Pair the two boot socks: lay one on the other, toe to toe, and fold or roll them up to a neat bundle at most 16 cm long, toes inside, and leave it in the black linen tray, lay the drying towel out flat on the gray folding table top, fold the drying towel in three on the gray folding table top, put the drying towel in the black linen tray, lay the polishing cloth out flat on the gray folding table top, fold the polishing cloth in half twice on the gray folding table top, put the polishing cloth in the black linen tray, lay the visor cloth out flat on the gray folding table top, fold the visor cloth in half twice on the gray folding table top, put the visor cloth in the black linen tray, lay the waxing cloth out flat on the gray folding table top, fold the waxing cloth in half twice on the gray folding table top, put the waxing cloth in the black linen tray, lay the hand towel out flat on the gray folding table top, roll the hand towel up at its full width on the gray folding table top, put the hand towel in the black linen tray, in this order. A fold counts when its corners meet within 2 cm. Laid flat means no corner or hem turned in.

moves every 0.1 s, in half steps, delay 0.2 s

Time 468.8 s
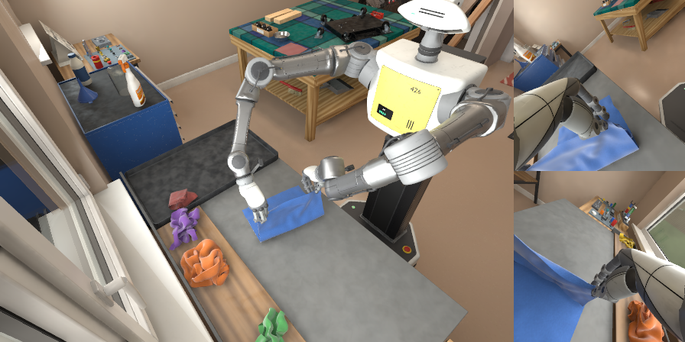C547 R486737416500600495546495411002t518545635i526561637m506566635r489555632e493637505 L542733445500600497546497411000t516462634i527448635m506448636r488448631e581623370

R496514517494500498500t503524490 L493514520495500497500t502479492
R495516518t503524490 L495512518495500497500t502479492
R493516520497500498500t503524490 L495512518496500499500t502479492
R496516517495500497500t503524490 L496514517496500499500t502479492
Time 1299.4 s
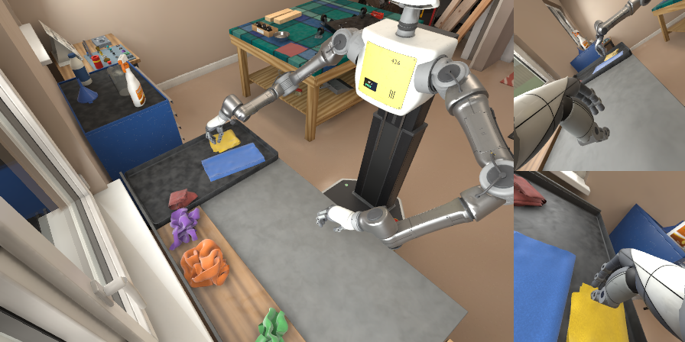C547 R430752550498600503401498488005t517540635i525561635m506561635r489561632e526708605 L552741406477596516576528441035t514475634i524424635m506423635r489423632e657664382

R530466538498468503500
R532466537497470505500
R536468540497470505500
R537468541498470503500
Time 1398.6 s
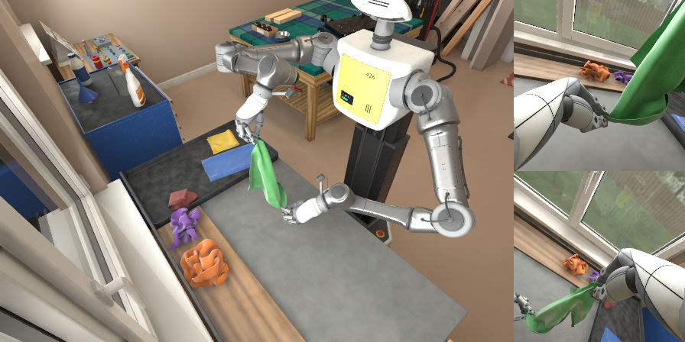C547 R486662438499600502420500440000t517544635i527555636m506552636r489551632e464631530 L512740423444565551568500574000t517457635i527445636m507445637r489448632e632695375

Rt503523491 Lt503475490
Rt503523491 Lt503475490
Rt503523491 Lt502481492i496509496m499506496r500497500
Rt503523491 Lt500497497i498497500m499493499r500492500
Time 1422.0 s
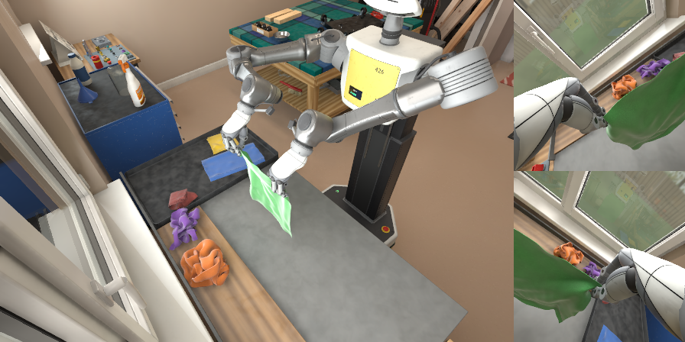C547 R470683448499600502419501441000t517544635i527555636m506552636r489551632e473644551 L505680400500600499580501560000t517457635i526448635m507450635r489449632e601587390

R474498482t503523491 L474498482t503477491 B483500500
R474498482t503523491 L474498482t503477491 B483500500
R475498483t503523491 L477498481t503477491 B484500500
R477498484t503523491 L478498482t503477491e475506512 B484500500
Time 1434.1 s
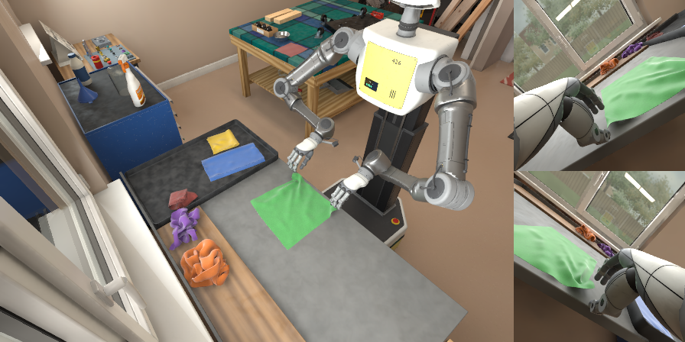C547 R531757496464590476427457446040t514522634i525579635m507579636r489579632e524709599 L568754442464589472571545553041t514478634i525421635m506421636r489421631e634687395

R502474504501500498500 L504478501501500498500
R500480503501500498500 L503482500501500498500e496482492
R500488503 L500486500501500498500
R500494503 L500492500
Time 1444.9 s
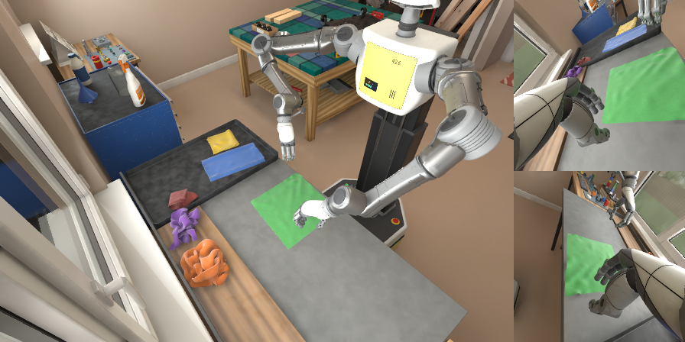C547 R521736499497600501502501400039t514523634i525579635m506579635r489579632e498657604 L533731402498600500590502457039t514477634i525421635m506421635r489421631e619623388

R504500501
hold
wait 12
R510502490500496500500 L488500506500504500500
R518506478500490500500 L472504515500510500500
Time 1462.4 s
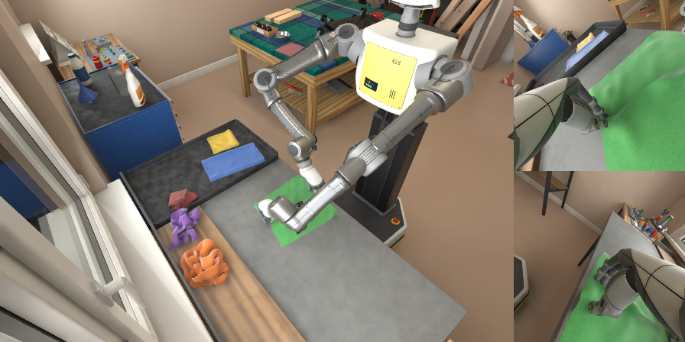C547 R546765463498600499553500415041t514521634i525578635m507577635r489578631e499674554 L496761429498600501553502415000t517458635i524445636m507445635r489448632e582684433

Ri500495500m500495500r500496500 Lt503477491
Rt501505500i500495500r500496500 Lt503477491
Rt501506500i500495500m500495500r500495500 Lt503477491
Ri500495500m500495500r500495500 Lt503477491
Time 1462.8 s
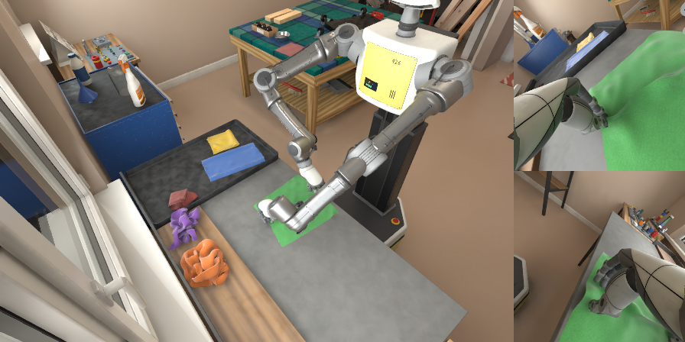C547 R546764463498600499553500415033t514523634i525573635m506571635r489573631e499674554 L496761429498600501553502415000t517458635i524445636m507445635r489448632e582684433

Rt501506500i500495500m500495500r500495500 Lt503477491
Rt501507500i500495500m500495500r500495500 Lt503477491
Ri500495500m500495500r500495500 Lt503477491
Rt501507500i500494500m500495500r500495500 Lt503477491
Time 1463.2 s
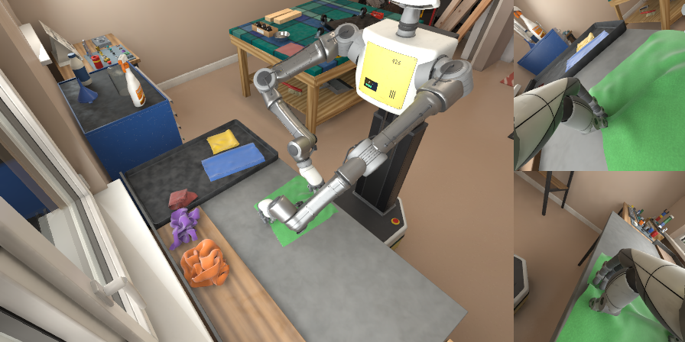C547 R546764463498600499553500415024t514526635i525568636m506565635r489567631e499674554 L496761429498600501553502415000t517458635i524445636m507445635r489448632e582684433

Rt500502500i500494500m500495500r500495500 Lt503477491
Rt500501499i500494500m500495500r500495500 Lt503477491
R503506502i499493499m500494499r500495500 Lt503477491
Ri499493499m500494499r500494500 Lt503477491
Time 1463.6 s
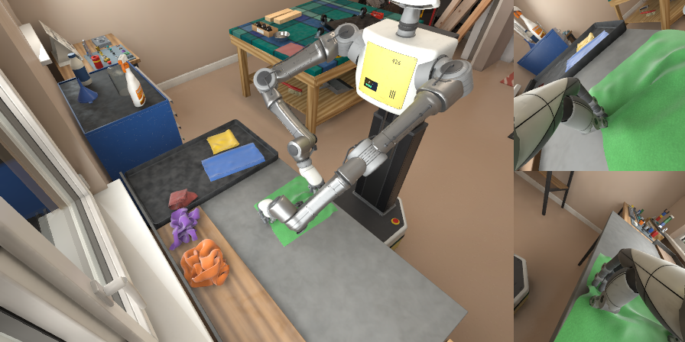C547 R546764463497600499553500415015t515529635i525562636m506560636r489562631e499674554 L496761429498600500553502415000t517458635i524445636m507445635r489448632e582684433

Ri500494499m500494500r500494500 Lt503477491
Ri500494499m500495500r500494499 Lt503477491
Rt501507499i499497499m500499499 Lt503477491
Rt501512498i498496498m500499499 Lt503477491
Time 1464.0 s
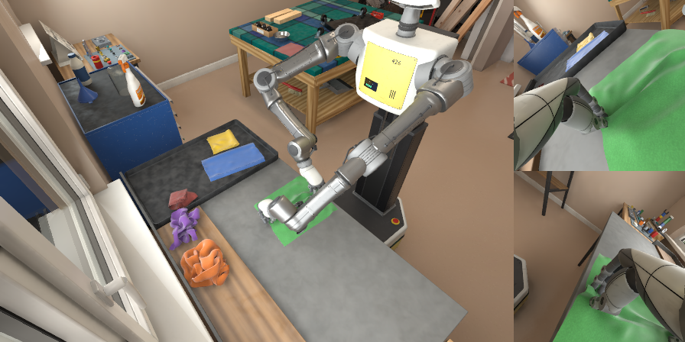C547 R546764463498600498553500415011t515528634i525556636m507554636r489556632e499674554 L496761429498600501553502415000t517458635i524445636m507445635r489448632e582684433

Rt502515497i498494497m500499498r500499500 Lt503477491
Rt501513497m500498499 Lt503477491
Rt501512497i500497499m500497499 Lt503477491
Rt502519495i499494498m499494498 Lt503477491
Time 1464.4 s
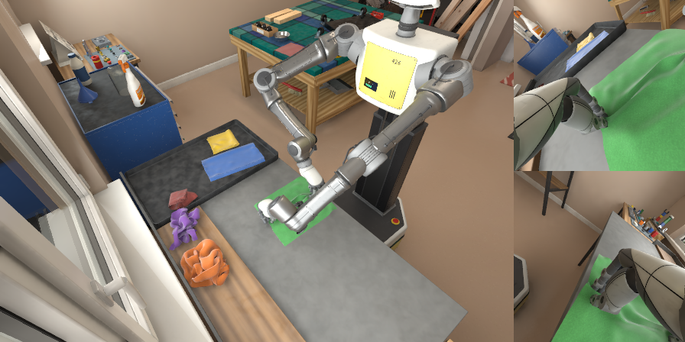C547 R546765463498600499553500415000t516534633i523549634m507552635r489552631e499674554 L496761429498600501553502415000t517458635i524445636m507445635r489448632e582684433

Rt502520494i498493497 Lt503477491
R502504501t502520494m499494497 Lt503477491
Rt502520494i497491496m500493497 Lt503477491
Rt502520494 Lt503477491
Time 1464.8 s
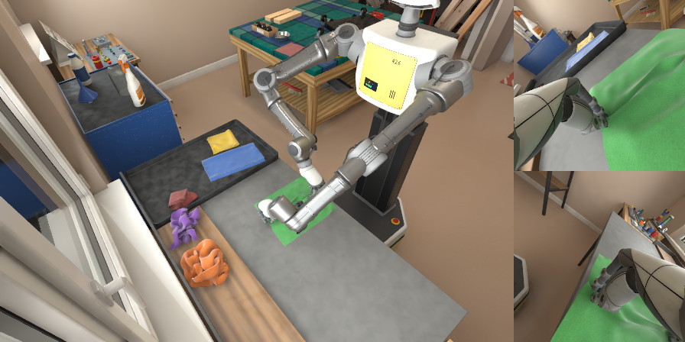C547 R546765463498600499553500415000t516536634i524550634m506552635r489552631e499674554 L496761429498600501553502415000t517458635i524445636m507445635r489448632e582684433

Rt502520494i497490496 Lt503477491
Rt502520494 Lt503477491
Rt502520493m498493497 Lt503477491
Rt502521493 Lt503477491
Rt502521493 Lt503477491
Rt502521493 Lt503477491
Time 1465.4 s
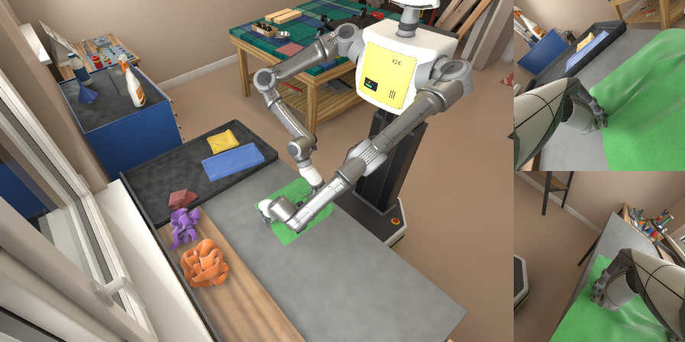C547 R546764463497600498553500415000t516536634i523550634m507552635r489552631e499674554 L496761429498600501553502415000t517458635i524445636m507445635r489448632e582684433

Rt502521493 Lt503477491
Rt502521493 L510502502t503477491
R502500501t502521493 L514502500501498498500t503477491e501484481
R503488502500498500500t502521493 L514492500t503477491e503466465
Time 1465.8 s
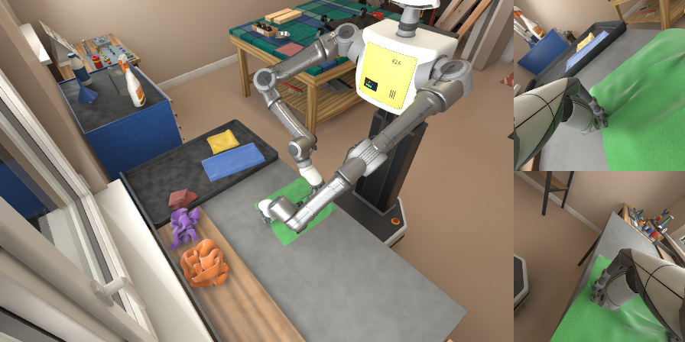C547 R546765463498600498553500415000t516536634i523550634m506551635r489552631e499674554 L496761429498600501553502415000t517458635i524445636m507445635r489448632e582684433

R503472502t502521493 L512472504t503477491e509450443
R505456503500498500500t502520493 L511452505502498501500t503477491
R508450506502496501500t502520493 L513440506500496503500t503477491
R511448508t502520493 L517442507500496500500t503477491
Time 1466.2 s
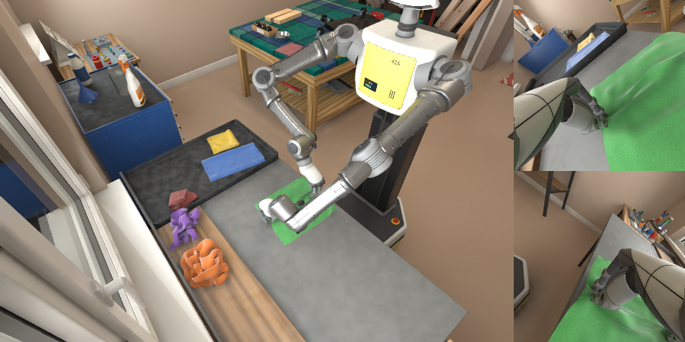C547 R546761463498600498554500416000t516536634i523550634m506551636r489552631e498672554 L497759429499600501554501416000t517458635i524445636m507445635r489448632e583677426

R514452512500496500500t502520493 L516446509500496500500t503477491
R514452512t502520493 L516448509502496501500t503477491
R514452512501496498500t502520493 L516448509t503477491
R514454512t502520493 L516450509501498498500t503477491
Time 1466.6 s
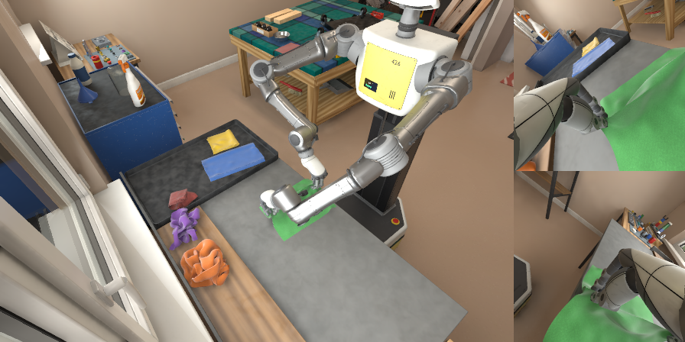C547 R548750465497600498556500417000t516536634i523550634m506551636r489552631e496665555 L499747431498600500556501417000t517458635i524445636m507445635r489448632e586662413

R512452511500498500500t502520493 L516450509501496498500t503477491
R514452512500498500500t502520493 L516452509t503477491
R512450514500496500500t502520493 L515452506t503477491
R514450512t502520493 L515450503501498498500t503477491
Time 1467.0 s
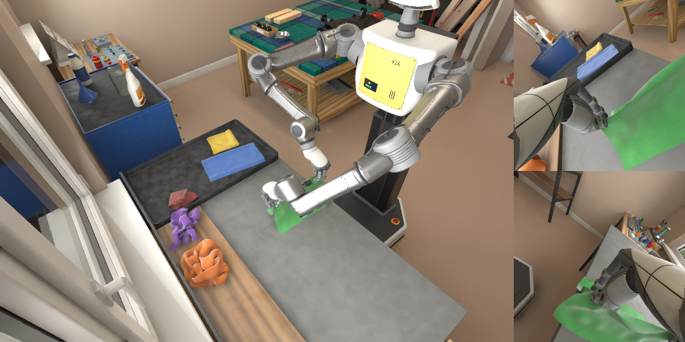C547 R550740467498600498558500418000t516537634i523550634m506551635r489552631e494658557 L502737433498600500558501419000t517458635i524445636m507445635r489448632e590651407

R512456511t502520493 L515456503t503477491
R509468509t502520493 L512466504500498500500t503477491
R507482505t502520493 L506478502t503477491
R506492502500498500500t502520493 Lt503477491
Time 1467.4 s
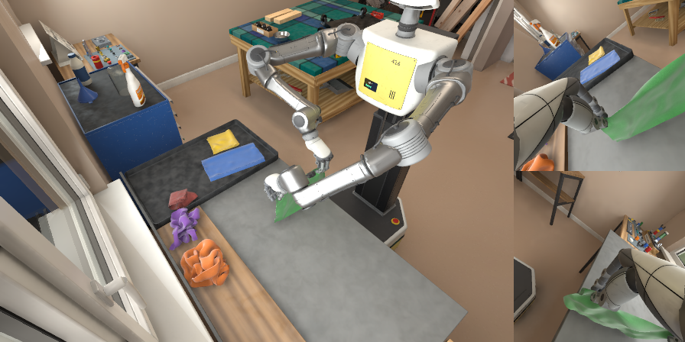C547 R552731470498600498559500419000t516537634i523550634m506551635r489552631e492650558 L504728433498600501559501420000t517458635i524445636m507445635r489448632e593642403

Rt502520493 Lt503477491
Rt502520493 Lt503477491
Rt502520493 Lt503477491
Rt502520493 Lt503477491
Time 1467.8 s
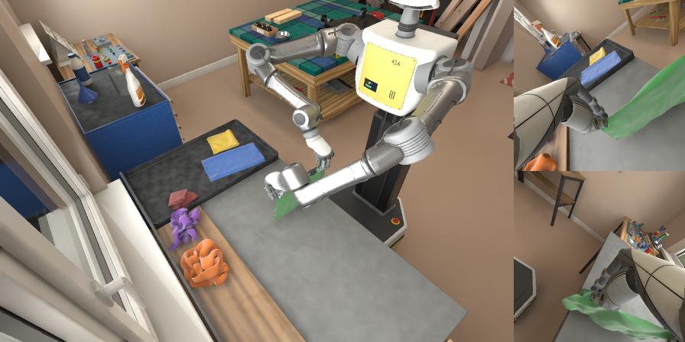C547 R553729470498600498559500420000t516537634i523550634m506551635r489552631e492648558 L505726433498600501560501420000t517458635i524445636m507445635r489448632e594639403

Rt502520493 L504498501t503477491
Rt502520493 Lt503477491
Rt502520493 Lt503477491
Rt502520493 L502498501t503477491
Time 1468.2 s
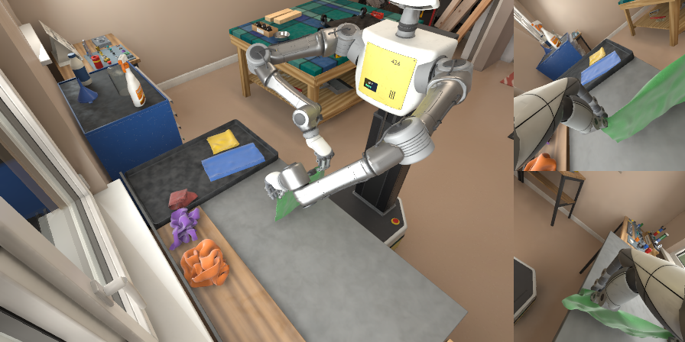C547 R553729470498600498559500420000t516537634i523550634m506551635r489552631e492648558 L505726433498600501560501420000t517458635i524445636m507445635r489448632e594639403

Rt502520493 Lt503477491
Rt502520493 Lt503477491
R506498495t502520493 L506498495t503477491
R517498475t502520493 L519498477t503477491
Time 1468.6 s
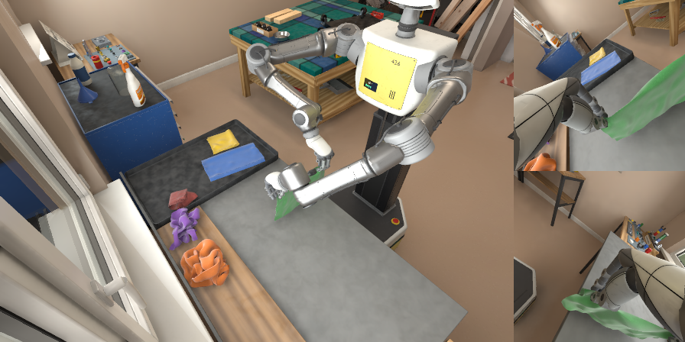C547 R553729470498600498559500420000t516537634i523550634m506551635r489552631e492648558 L505726433498600501560501420000t517458635i524445636m507445635r489448632e594639403

R532500454t502520493e510506444 L535500454t503477491
R546504437500500500500t502520493 L549504434t503477491
R554506430498500499500t502520493 L555506429498500499500t503477491
R552508434t502520493 L552508434t503477491
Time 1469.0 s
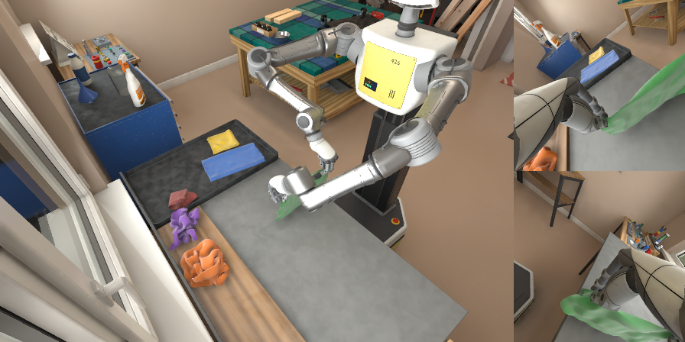C547 R557729464498600498560500420000t516537634i523550634m506551635r489552631e493649552 L509726427498600500560501420000t517458635i524445636m507445635r489448632e597639400

R541506445t502520493 L541506445t503477491
R533506457t502520493 L532508459500500497500t503477491
R526508467496500499500t502520493 L525508468498500496500t503477491
R519510477t502520493 L519510477497500498500t503477491
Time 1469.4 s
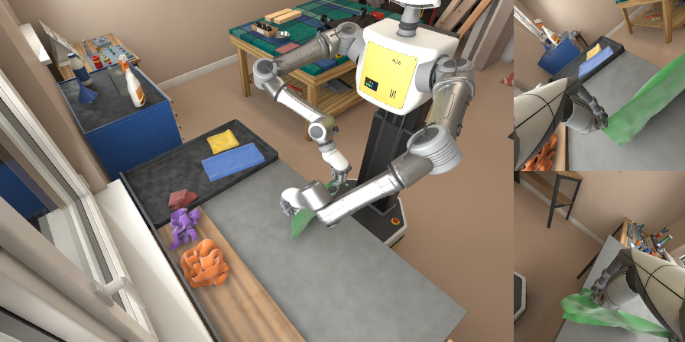C547 R567731450498600498560500420000t516537634i523550634m506551635r489552631e498655537 L519728413499600500560501420000t517458635i524445636m507445635r489448632e606639393

R515510486497500498500t502520493 L515510486t503477491
R509510494495500497500t502520493 L508510496497500498500t503477491
R501512506493500495500t502520493 L498510506495500497500t503477491
R487514522492500494500t502520493 L486510524492500494500t503477491
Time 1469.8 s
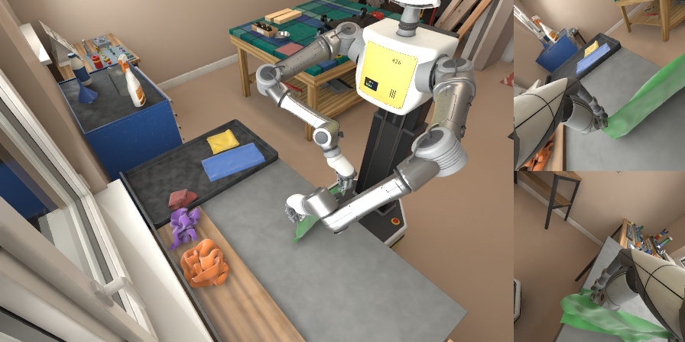C547 R571734445500600497560498420000t516537634i523550634m506551635r489552631e502659532 L523731408500600499560499420000t517458635i524445636m507445635r489448632e610641392

R475516539492500494500t502520493 L477512540490500493500t503477491
R466516552490502493500t502520493 L468516553490500493500t503477491
R460520557490500493500t502520493 L461520558490500493500t503477491
R461522556490500493500t502520493 L463522557490500493500t503477491
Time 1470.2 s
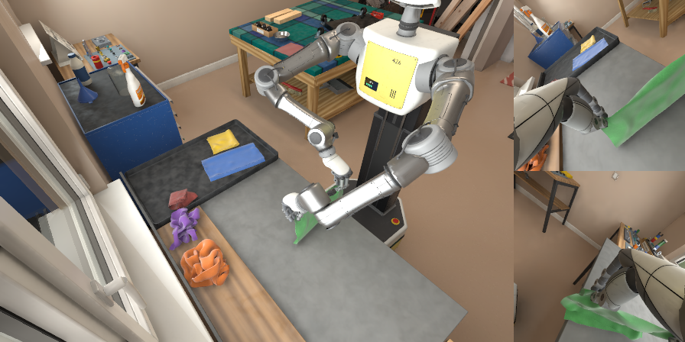C547 R567737449504600491559491420000t516537634i523550634m506551635r489552631e500664539 L520734413504600493560492420000t517458635i524445636m507445635r489448632e604640395

R464526551490500493500t502520493 L465524554489500495500t503477491
R471530548489500492500t502520493 L469526547487500494500t503477491
R475534543489500492500t502520493 L475530543486500492500t503477491
R477538540489500492500t502520493 L475534539487500491500t503477491
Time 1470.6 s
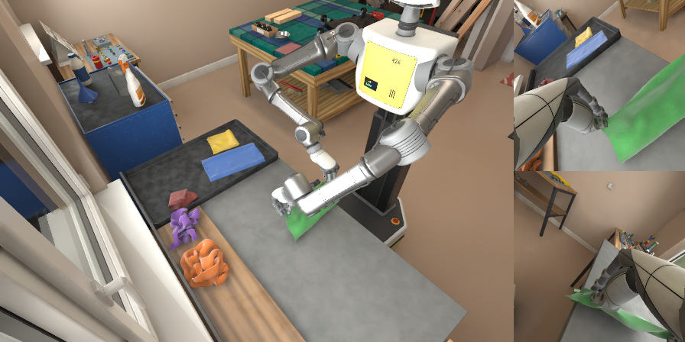C547 R559742460509598483558481421000t516537634i523550634m506551635r489552631e497668556 L511740425510599486559483421000t517458635i524445636m507445635r489448632e592641404

R476542537487500491500t502520493 L475538536487500491500t503477491
R476542537487500491500t502520493 L475540536486500492500t503477491
R475542539489500492500t502520493 L476538537487500494500t503477491e465552561
R478540538489500492500t502520493 L478536538487500494500t503477491i498514494
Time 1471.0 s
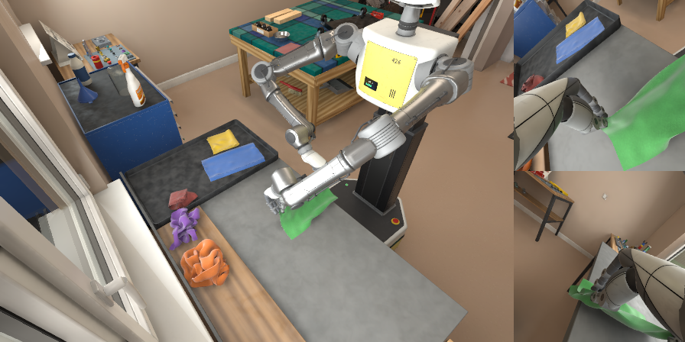C547 R554751468515595474557470423000t516536634i523550634m506551635r489552631e497673569 L505748432517596477557471423000t517458635i524445636m507445635r489448632e581646416

R478538538487500491500t502520493 L477534536486500492500t503477491e472568568
R476536537488500489500t502520493 L475532536486502492500t503477491
R476534534490500490500t502520493 L477532536489500492500t503477491
R483524527492500494500t502520493 L482524529491500496500t503478491e489582585
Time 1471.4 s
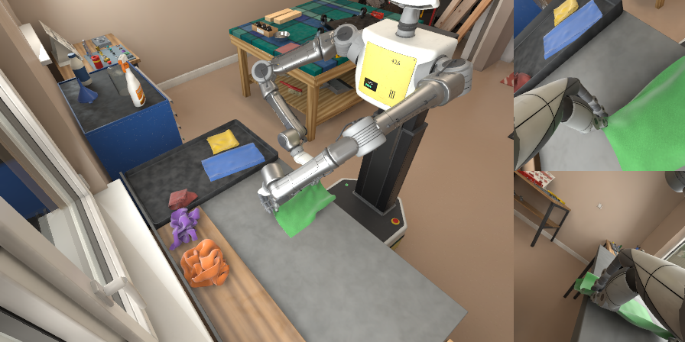C547 R548759476522591466554460427000t516536634i523550634m506551635r489552631e498675577 L500756440523592468555461426000t517457635i525444636m507445635r489448632e574656429

R491518520495500497500t502520493 L492516521492500497500t502478491
Rt502520493 Lt502478491
Rt502520493 L505498503t502478491
Rt502520493 Lt502478491
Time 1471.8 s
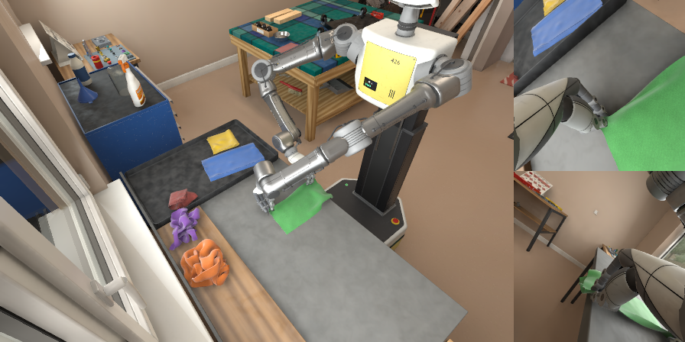C547 R545763480526588461552453429000t516537634i523550634m506551636r489552631e498674579 L496761445527589463554455429000t517457635i525444636m507445636r489448632e571671445

Rt502520493 Lt502478491
Rt502520493 Lt502478491
Rt502520493 Lt502478491
Rt502520493 Lt502478491
R505496496503500502500t502520493 L509490494503500502500t502478491
R509484491507500505500t502520493 L512480489507500505500t502478491
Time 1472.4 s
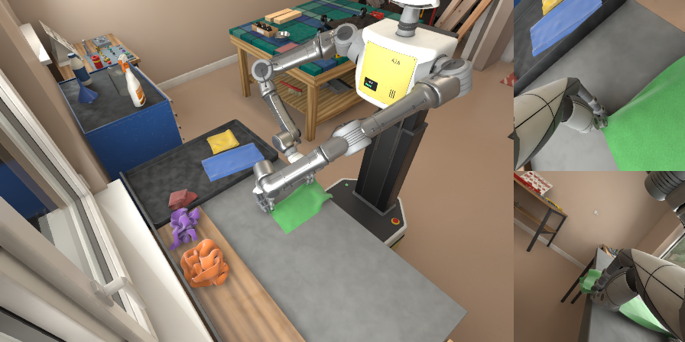C547 R545763480526588461552453429000t516537634i523550634m506551636r489552631e497674579 L496761445527589463553454429000t517457635i525444636m507445635r489448632e571672447

R515468482510500507500t502520493 L519466484510500507500t502478491
R520454475513500509500t502517495i499492497m500495497 L524452480515500510500t502478491
R520448472515500513500t501510497i500495498m500497498 L524446476516500511500t502478492
R520448472515500513500t501509498i500496499 L525448471516500511500t502478492
